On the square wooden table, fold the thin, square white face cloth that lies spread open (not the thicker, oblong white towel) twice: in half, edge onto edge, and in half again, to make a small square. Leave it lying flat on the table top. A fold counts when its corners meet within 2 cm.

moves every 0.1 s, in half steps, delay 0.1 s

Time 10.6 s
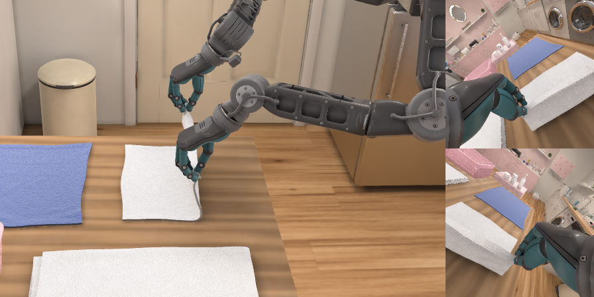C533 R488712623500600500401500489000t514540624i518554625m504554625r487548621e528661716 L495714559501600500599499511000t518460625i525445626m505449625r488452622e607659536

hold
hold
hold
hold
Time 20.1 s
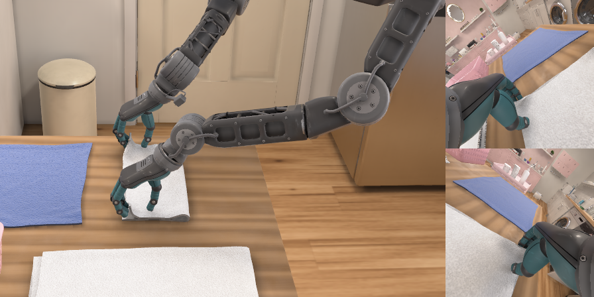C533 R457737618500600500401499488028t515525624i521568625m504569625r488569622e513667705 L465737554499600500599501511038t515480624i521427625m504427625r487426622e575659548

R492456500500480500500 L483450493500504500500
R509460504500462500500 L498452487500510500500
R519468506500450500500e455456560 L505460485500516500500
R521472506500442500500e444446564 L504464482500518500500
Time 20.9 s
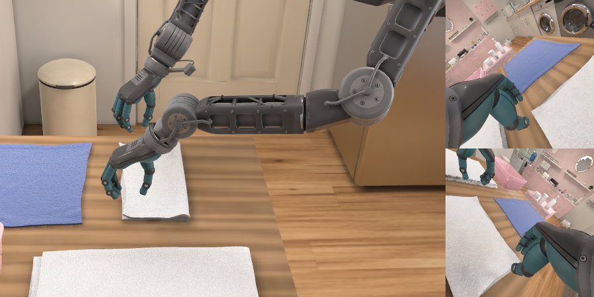C533 R459724620500600501422500438028t515525624i521568625m504569625r488569622e496652721 L462721549500600500600500495038t515480624i521427625m504427625r487426622e574653538

R521500506498440500500 L517466455500522500500
R521508508496440501500 L528466434500524500500
R519514508492440500500 L537468418500526498500
R519520508490444500500 L544468403500526498500
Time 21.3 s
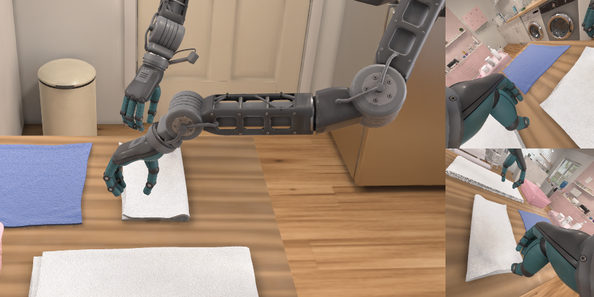C533 R464723621499600499454499411028t515525624i521568625m504569625r488569622e483639726 L466714539500600499598500479038t515480624i521427625m504427625r487426622e578648530

R515520507487448502500 L547470397502524498500
R515524509489452502500 L549474398502522500500
R513526509490458500500 L548478406500520500500
R509522506492468500500 L538484424500516500500
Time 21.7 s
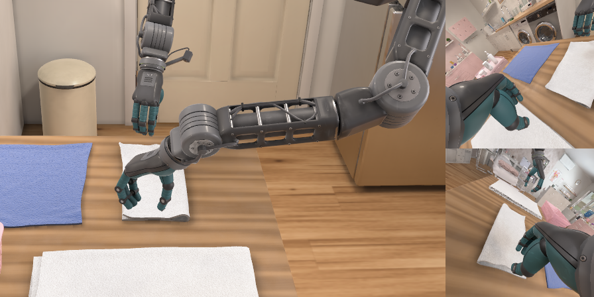C533 R468728623500600491494491401028t515525624i521568625m504569625r488569622e469628722 L477707516500600500592500461038t515480624i521427625m504427625r487426622e585641521

R507516504494476501500 L526486440500514498500
R505512505496482501500 L520492459500510498500
R499508504 L511496478
hold
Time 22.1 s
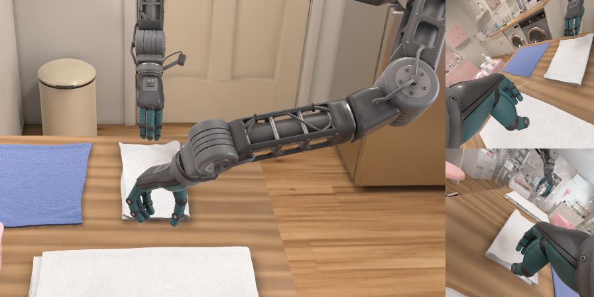C533 R469731624501599486509486401028t515525624i521568625m504569625r488569622e462624718 L482705506500600500589500454038t515480624i521427625m504427625r487426622e585639519

hold
L500500500
R499506496500498498500
R494526489500496498500
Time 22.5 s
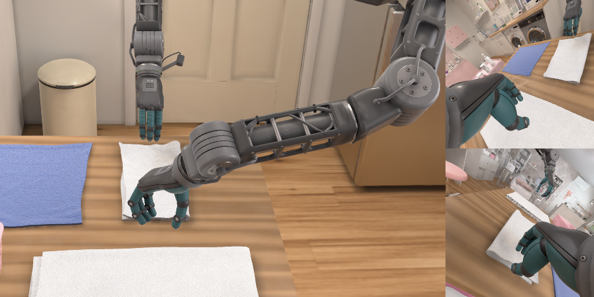C533 R469732624501599486510486401028t515525624i521568625m504569625r488569622e462624717 L482705505500600500588500453038t515480624i521427625m504427625r487426622e585639519

R487540483500494500500
R492542488
R497530495
R500520502
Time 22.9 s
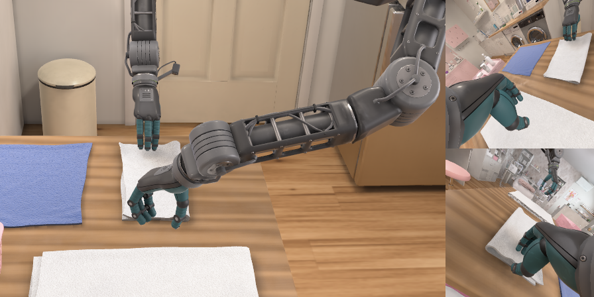C533 R467738621502599486513486402028t515525624i521568625m504569625r488569622e457625708 L482704505500600500589500454038t515480624i521427625m504427625r487426622e585639519

R500510500
R500508500
R502506500
hold
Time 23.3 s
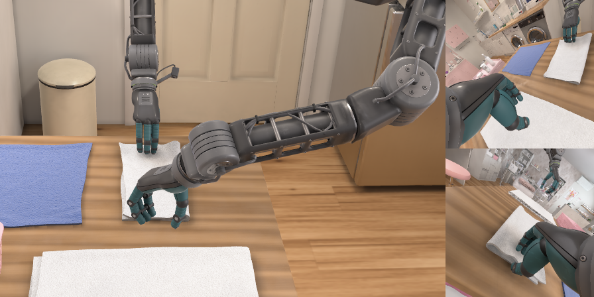C533 R467740622502599487513487402028t516526624i521568625m504568625r488569622e457626707 L482705505500600500589500453038t515480624i521427625m504427625r487426622e585639519

hold
Rt499504500i500496500m500495500r500495500
hold
R502504500i500495500m500495500r500495500
Rt499505500i500495500m500494500r500495500
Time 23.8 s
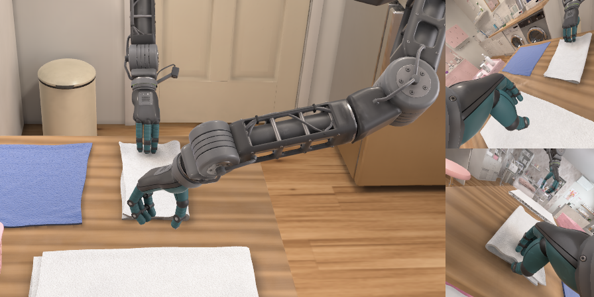C533 R467740622502599487513487402023t515527624i521565625m504565626r488565622e457626707 L482705505500600500589500453038t515480624i521427625m504427625r487426622e585639519

Rt500504500i500495500m500494500r500495500
Rt500504500i500495500m500494500r500494500
Rt500505500i500495500m500494500r500494500
Rt500505500i500494500m500494499r500494500
